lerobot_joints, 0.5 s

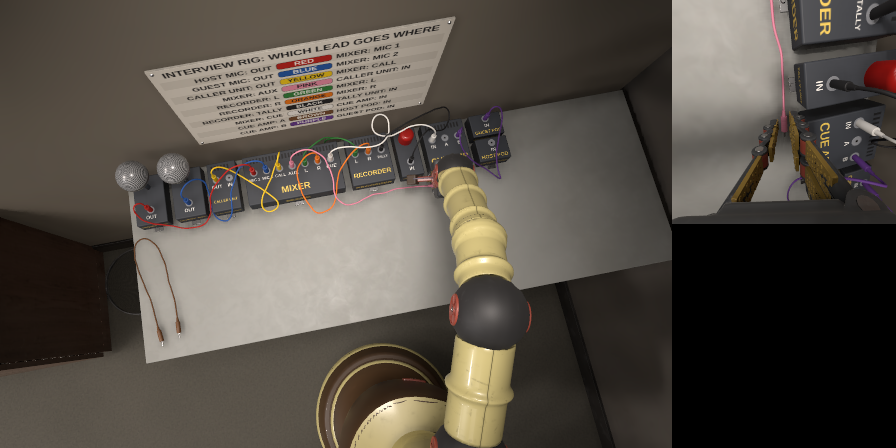R joints 0 31 29 78 -5 30 83, 733 -8 44, 21 -4 -98, 96 20 19, 18. Torso joints 196. Base. Camera 327 219 1294, 21 3 -98, 11 -99 -1
{"j1.pos": -0.2, "j2.pos": 30.9, "j3.pos": 29.0, "j4.pos": 77.5, "j5.pos": -4.7, "j6.pos": 30.4, "j7.pos": 82.9, "grip.pos": 13, "t1.pos": 196.3, "forward.pos": 0.0, "left.pos": 0.0, "turn_left.pos": 0.0}

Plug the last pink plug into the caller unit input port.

{"j1.pos": -0.2, "j2.pos": 32.2, "j3.pos": 29.2, "j4.pos": 76.7, "j5.pos": -4.8, "j6.pos": 29.6, "j7.pos": 83.0, "grip.pos": 13, "t1.pos": 196.3, "forward.pos": 0.0, "left.pos": 0.1, "turn_left.pos": 0.0}
